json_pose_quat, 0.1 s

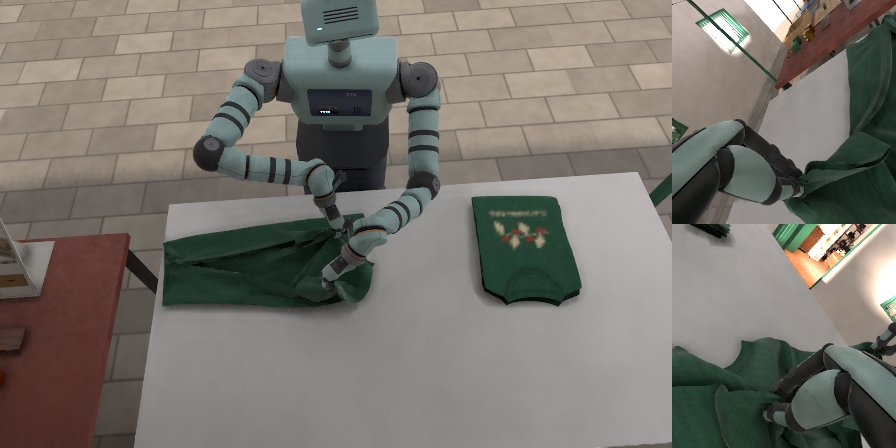R 448 3 95, 0 0 -100, 89 45 -1, 0, tips 14 30 105, 19 42 105, 3 41 106. L 642 -7 165, 9 -11 -99, -65 75 -14, 0, tips 13 -30 106, 18 -41 105, 6 -43 107. Base. Camera 1099 70 1284, -49 -5 -87, -5 100 -4
{"right": {"position": [0.448, 0.003, 0.095], "rotation": [0.001, -0.523, -0.852, 0.002], "gripper": 0.000, "thumb": [0.014, 0.030, 0.105], "index": [0.019, 0.042, 0.105], "middle": [0.003, 0.041, 0.106]}, "left": {"position": [0.642, -0.007, 0.165], "rotation": [0.023, -0.347, 0.935, -0.066], "gripper": 0.000, "thumb": [0.013, -0.030, 0.106], "index": [0.018, -0.041, 0.105], "middle": [0.006, -0.043, 0.107]}, "base": [0.000, 0.000, 0.000]}

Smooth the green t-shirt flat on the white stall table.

{"right": {"position": [0.446, 0.004, 0.100], "rotation": [-0.001, -0.524, -0.852, 0.003], "thumb": [0.016, 0.055, 0.094], "index": [0.016, 0.028, 0.098], "middle": [0.004, 0.032, 0.101]}, "left": {"position": [0.642, -0.006, 0.165], "thumb": [0.016, -0.057, 0.094], "index": [0.016, -0.025, 0.098], "middle": [0.004, -0.033, 0.101]}}
